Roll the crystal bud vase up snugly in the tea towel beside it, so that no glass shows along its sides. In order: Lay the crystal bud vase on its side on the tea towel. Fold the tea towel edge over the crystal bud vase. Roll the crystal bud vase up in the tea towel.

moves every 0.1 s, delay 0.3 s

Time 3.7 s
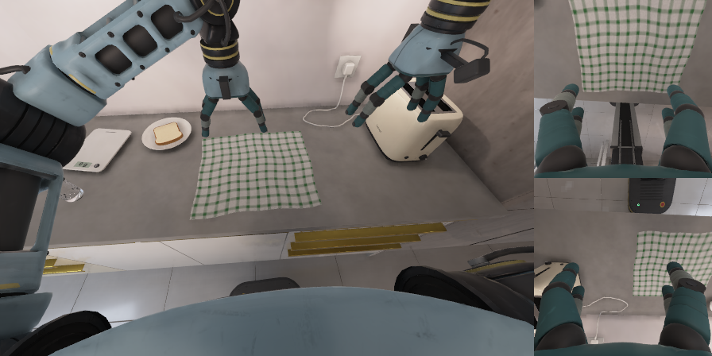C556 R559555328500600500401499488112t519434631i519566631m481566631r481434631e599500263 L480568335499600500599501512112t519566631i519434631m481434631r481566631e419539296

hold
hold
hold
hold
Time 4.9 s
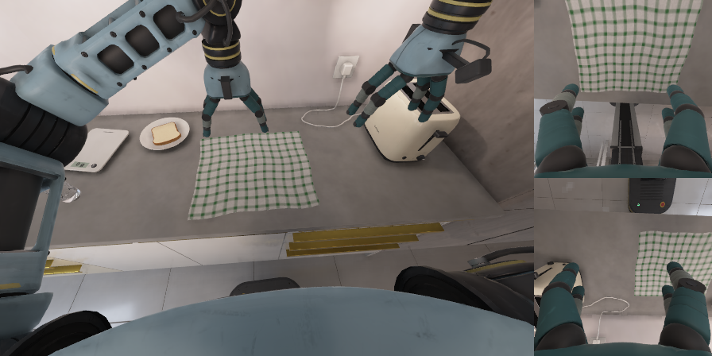C555 R559555328500600500401500488112t519434631i519566631m481566631r481434631e601500263 L482568336501600500599499511112t519566631i519434631m481434631r481566631e421539296

L508525510503509475500e473519492
L509528512505510470500e467522488
L509529513508509466500e461527483
L507528515512507462500e458529478
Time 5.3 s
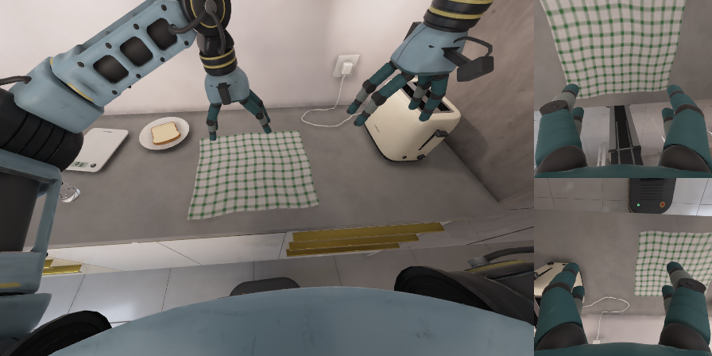C556 R559554328500600500401500488112t519434631i519566631m481566631r481434631e601500263 L484574338518598500598482503112t519566631i519434631m481434631r481566631e415543294

L502526518516504460500e456533472
L493522521520499460500e454534465
L482518523525493461500e454532458
L468516525529486464500e454530451
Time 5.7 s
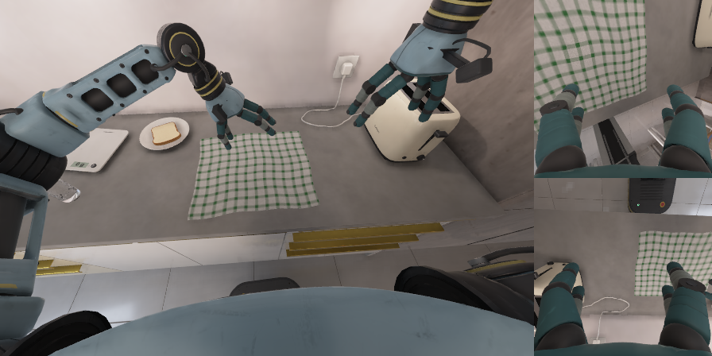C556 R559554328500600500401500488112t519434631i519566631m481566631r481434631e601500263 L488583343554584506584446491112t519566631i519434631m481434631r481566631e403551288

L452515526532478468500e456525445
L433516525534470475500e459520440
L413518520534463483500e463514436
L395521512533456493500
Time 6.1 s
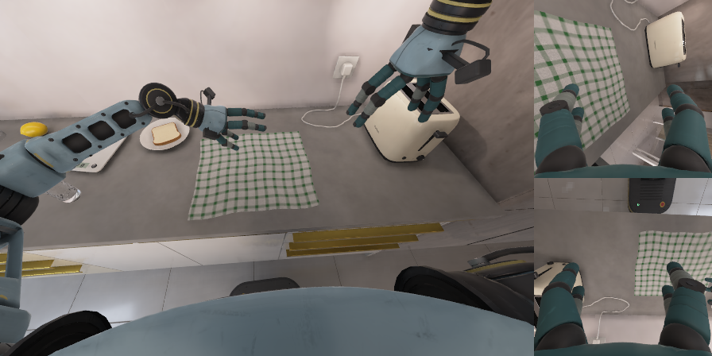C556 R559555328500600500401500488112t519434631i519566631m481566631r481434631e602500263 L482588352580550533558422479112t519566631i519434631m481434631r481566631e389561274

L379525501530451503500e472500433
L369526486525447512500
L363526470519445519500
L361523453513444526500
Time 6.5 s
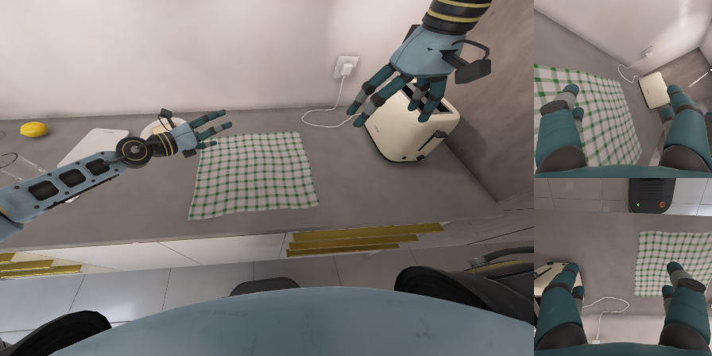C555 R559555328500600499401500488112t519434631i519566631m481566631r481434631e602500263 L452594358560520577558423475112t519566631i519434631m481434631r481566631e378564254

L366519438507445530500
L375513426502448533500
L389507419497452534500
L404500416494456533500
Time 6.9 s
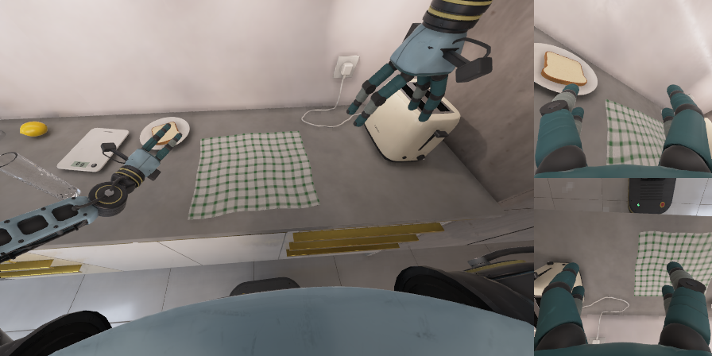C555 R559554328500600499401500488112t519434631i519566631m481566631r481434631e602500264 L407601348503511599582442504112t519566631i519434631m481434631r481566631e373558234

L420494419492460531500e503472474
L436490426491465527500
L451488436491471523500
L465488449492478518500
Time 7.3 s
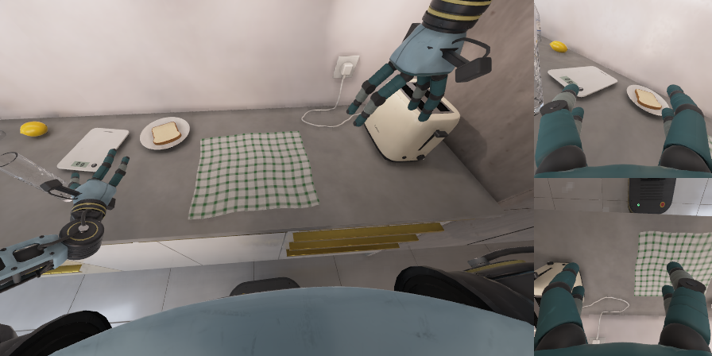C555 R559554328500600500401500488112t519434631i519566631m481566631r481434631e602500264 L374602322453507588584474547112t519566631i519434631m481434631r481566631e373549222

L478490464494484513500
L488493478
hold
hold
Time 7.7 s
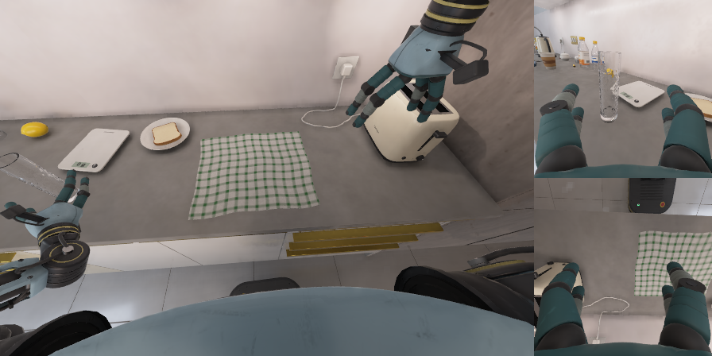C555 R559555328500600500401500488112t519434631i519566631m481566631r481434631e602500264 L360599304430502572572497570112t519566631i519434631m481434631r481566631e374543217

hold
hold
hold
hold
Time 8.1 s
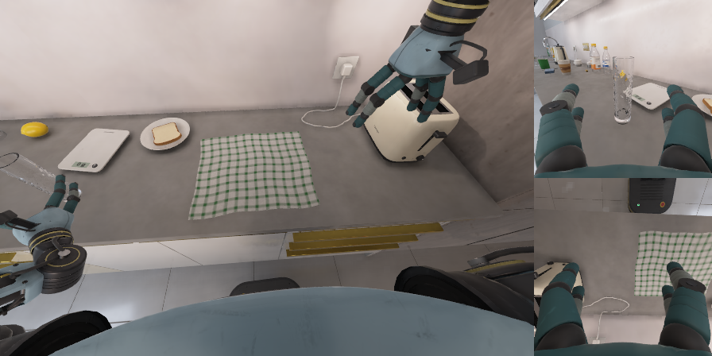C555 R559555328500600500401500488112t519434631i519566631m481566631r481434631e602500264 L358598302427501569569500573112t519566631i519434631m481434631r481566631e374543217

hold
L501499498
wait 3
L500500500t500499500i500501500m500501500r500499500
L497503503t500488500i500512500m500512500r500488500
L493507506t500491503i500514504m500514504r500486504
L488512511t500498500i500503500m500503500r500497500
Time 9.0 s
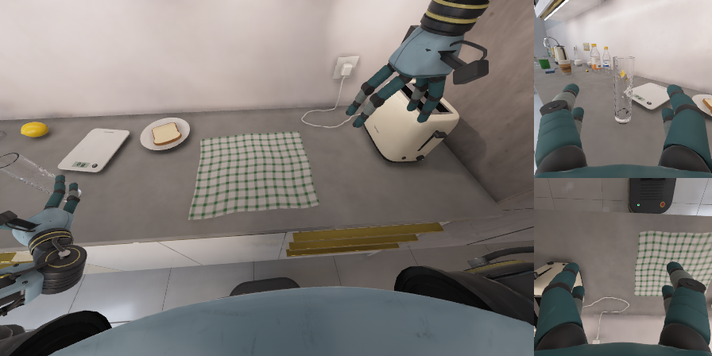C555 R559555328500600500401500488112t519434631i519566631m481566631r481434631e602500264 L358598301427501569569500573112t519566631i519434631m481434631r481566631e374543217

L484516516t500498499i500502499m500502499r500498499
L481518519t500500498i500499498m500499498r500501498
L479518521t500498499i500501499m500501499r500499499
L477516522t500495501i500507501m500507501r500493501
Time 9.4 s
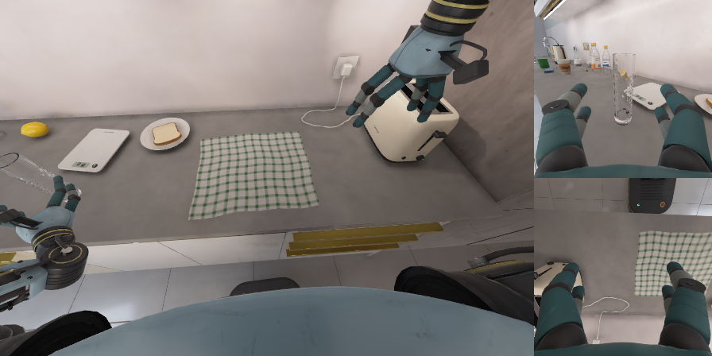C555 R559555328500600500401500488112t519434631i519566631m481566631r481434631e602500264 L355602305427500569569500573099t519558632i519443632m481443632r481557632e373546220

L476513523t500480502i500530501m500530501r500470501
L476511523t500494501i500508501m500508501r500492501
L475508523t500485500i500522499m500522499r500478499
L477506522t500510498i500485498m500485498r500515498
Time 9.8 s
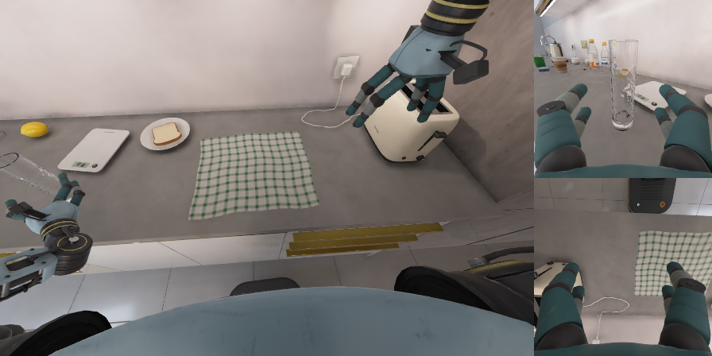C555 R559555328500600500401500488112t519434631i519566631m481566631r481434631e602500264 L348607312427500569569500573082t519550632i519452633m481452633r481548633e373551224

L478504521
L483502517
L487501512500500500500
L493499507
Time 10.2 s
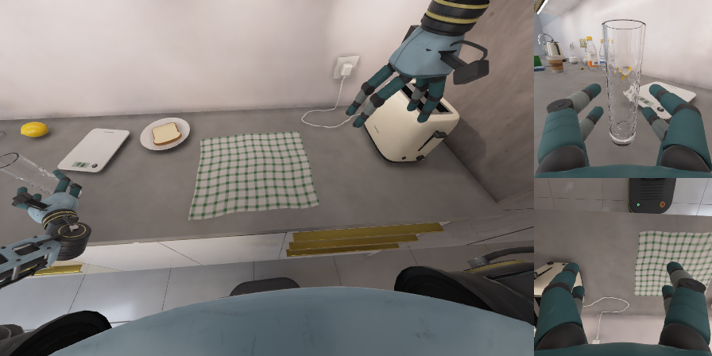C555 R559555328500600500401500488112t519434631i519566631m481566631r481434631e602500264 L340610319427500569569500573080t519550632i519454633m481454633r481546633e373555228

hold
L500499500
L500499499
hold
